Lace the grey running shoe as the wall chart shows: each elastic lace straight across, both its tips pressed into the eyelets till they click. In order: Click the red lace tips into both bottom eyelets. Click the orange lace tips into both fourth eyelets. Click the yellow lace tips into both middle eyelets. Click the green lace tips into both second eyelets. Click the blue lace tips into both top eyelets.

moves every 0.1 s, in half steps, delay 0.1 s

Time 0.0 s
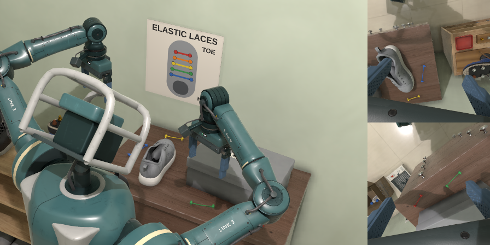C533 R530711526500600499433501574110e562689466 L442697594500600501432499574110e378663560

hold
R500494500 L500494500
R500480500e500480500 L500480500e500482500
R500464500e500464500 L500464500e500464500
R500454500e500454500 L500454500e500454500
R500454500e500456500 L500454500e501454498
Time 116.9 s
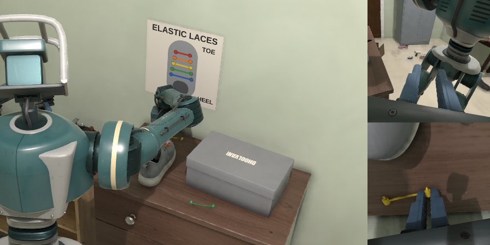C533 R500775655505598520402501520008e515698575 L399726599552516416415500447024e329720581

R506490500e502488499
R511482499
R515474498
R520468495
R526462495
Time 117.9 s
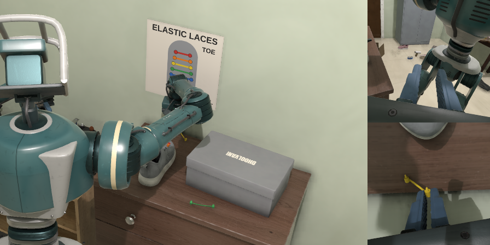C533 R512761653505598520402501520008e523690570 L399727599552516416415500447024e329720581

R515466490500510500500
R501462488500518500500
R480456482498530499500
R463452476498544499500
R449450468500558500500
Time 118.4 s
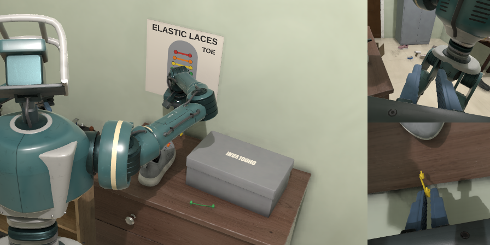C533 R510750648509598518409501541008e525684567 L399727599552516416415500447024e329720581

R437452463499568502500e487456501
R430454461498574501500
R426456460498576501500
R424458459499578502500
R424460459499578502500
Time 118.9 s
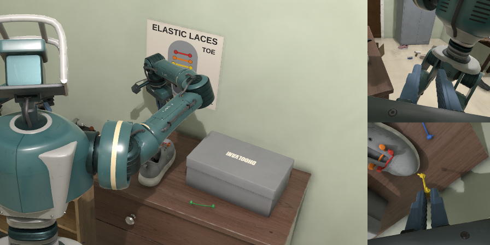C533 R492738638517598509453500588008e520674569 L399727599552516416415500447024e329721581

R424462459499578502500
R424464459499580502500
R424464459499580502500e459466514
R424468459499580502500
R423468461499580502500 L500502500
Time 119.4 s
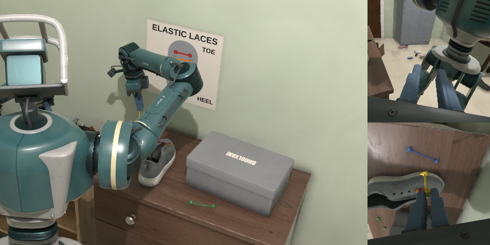C533 R471729626517598496523500597008e510666573 L399726599552516416415500447024e329720581

R424470459499578502500
R424472459499578502500
R422474459501578502500
R422474461501580502500e467470500
R424474459501580502500
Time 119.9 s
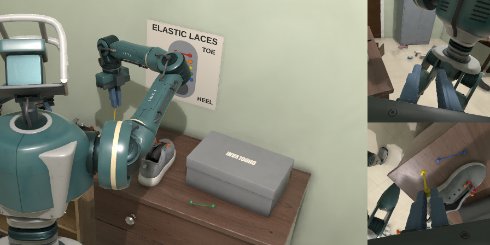C533 R450721616509599487581501559008e501659574 L399727599552516416415500447024e329720581

R424474457500580500500
R424474457500578500500
R424476459502578501500
R424480459502578501500e469462485
R426482460502580501500e465460483
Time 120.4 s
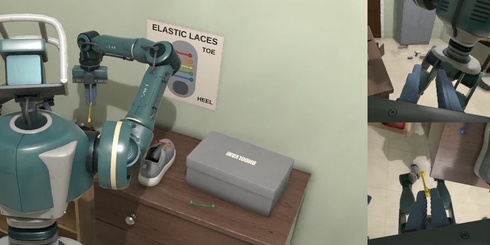C533 R430715605498599486600501491008e493651572 L399727599552516416415500447024e329720581

R424484459500580500500e462460480
R423488461500578500500
R425490462500576500500 L499500502
R433492464502572501500
R440494470502564501500 L500502500
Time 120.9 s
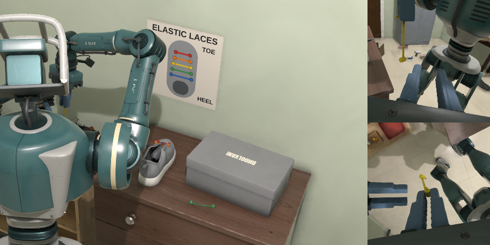C533 R411712595490599491570501429008e481641566 L399727599552516416415500447024e329720581

R452496477500550500500
R465498483500536500500
R480500489499522502500
R489500493499510502500
hold
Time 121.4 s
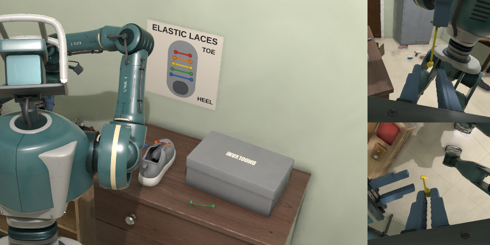C533 R403711591487599495546501411008e475636562 L399727599552516416415500447024e329721581

hold
hold
hold
hold
hold
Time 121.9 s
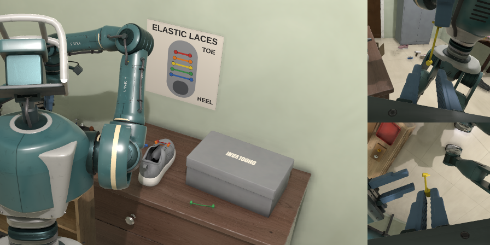C533 R402711591487599495547501411008e475636562 L399727599552516416415500447024e329721581

B500499497
B499495490
B498491483
B498491484
B499496491
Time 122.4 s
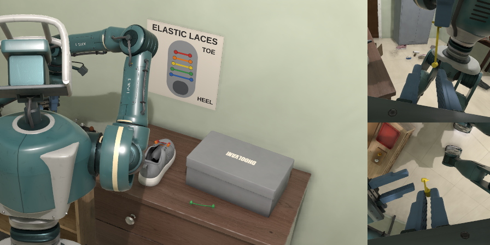C533 R409711591487599495543501410008e480636559 L406727599549516414413500450024e335721584

B499499497
B500499498
B500498496
B499497494
B499496492
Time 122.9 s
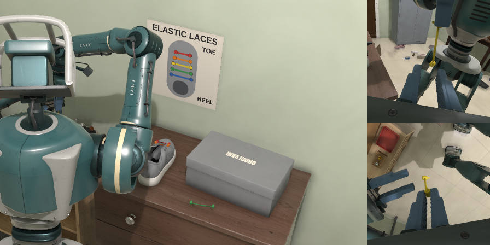C533 R411711591487599495542501409008e482636558 L408727599548516413412500452024e337721585

B499495490
B499494488
B498494487
B498493486
B498493485
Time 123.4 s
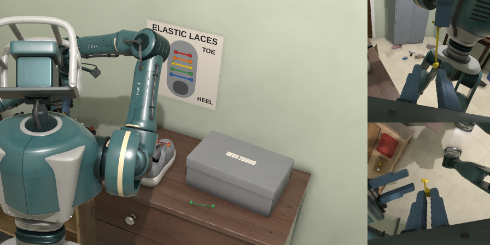C533 R418711590487599496538501407008e487636554 L415727598544516411410500456024e344721587

B498492484
B498492484
B498491483
B498491482
B498491482
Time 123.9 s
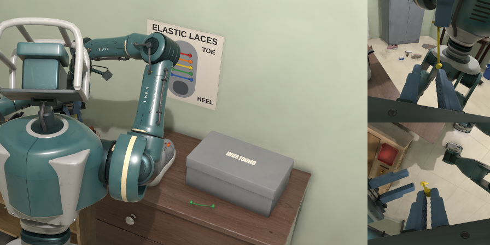C533 R428711588487599497532501405008e495636548 L425727596538516409408500461024e354721590

B498492482
B498492482
B498491482
B498491483
B498491483
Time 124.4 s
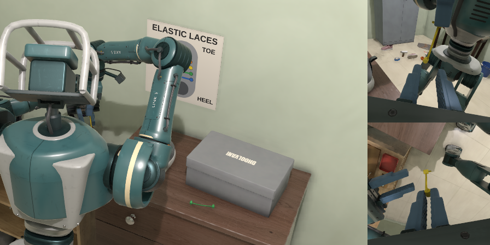C533 R438711586487599498526501403008e502636542 L436727594532516407405500467024e364721593

B498492484
B498493485
B498493486
B499494487
B499494488
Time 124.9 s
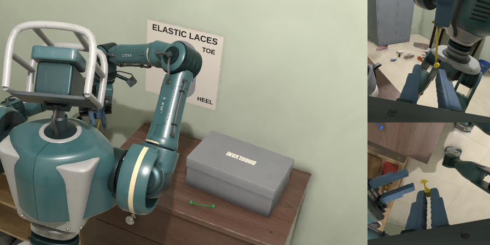C533 R447711583486599498520501402008e508636536 L445727592527516405404500473024e373721594

B499495490
B499496492
B499497493
B499497494
hold
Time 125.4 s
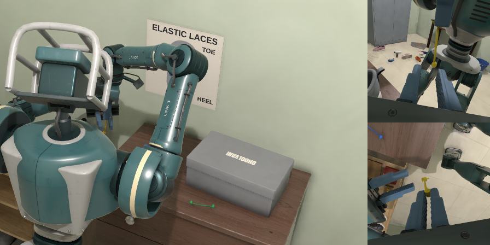C533 R451711582486599499517501402008e511636532 L450727590524516404403500476024e378721595

B500499498
hold
B500499498
B500499498
B500498496
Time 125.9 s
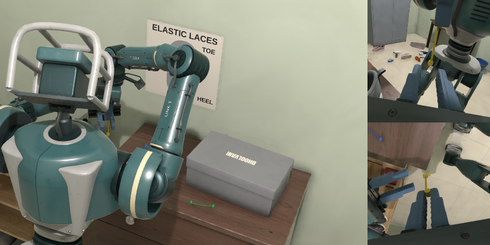C533 R452711581486599499517501401008e512636532 L451727590524516404403500476024e380721595

B499497495
B499497493
B499496492
B499496492
B499496492
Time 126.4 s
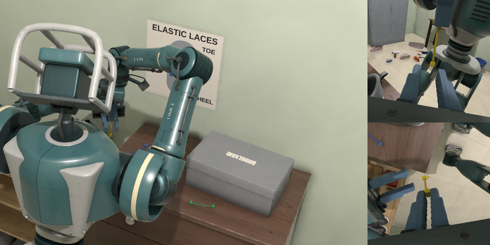C533 R456711580486599499514501401008e514636529 L455727589521516404402500479024e384721595

B499496492
B499496491
B499496492
B499496492
B499496493
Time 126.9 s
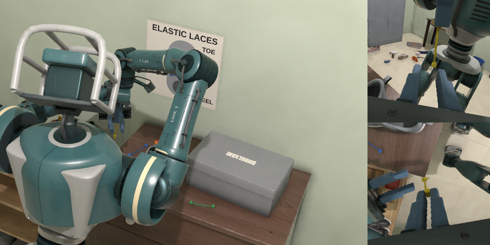C533 R460711578486599500511501401008e517636525 L460727587518516403402500482024e389721596

B500497494
B500498496
B500499497
hold
B500498496
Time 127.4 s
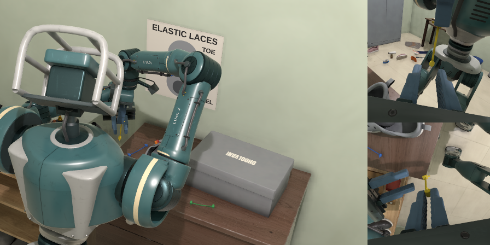C533 R463711577486599500510501401008e519636524 L462727586517516403401500483024e391721596

B503493486
B506486470
B510478454
B512471441
B514467433
